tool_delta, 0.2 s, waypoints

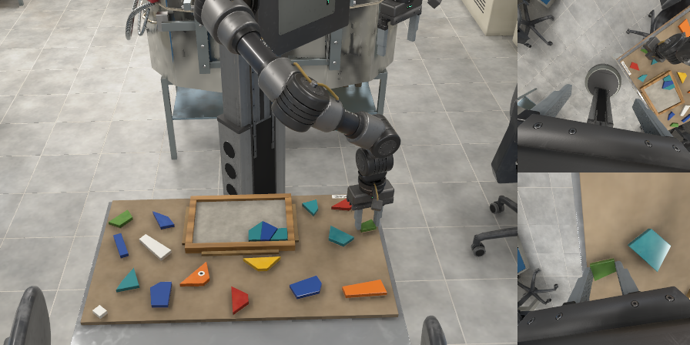R 261 1135 1246, 0 100 0, -97 0 -24, 41. L 337 735 1486, 0 100 0, -75 0 -66, 110. Base. Camera 1172, -1 61 79, 100 2 0

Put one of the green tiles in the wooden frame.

R497504481500500496490 L500500500 B500500500
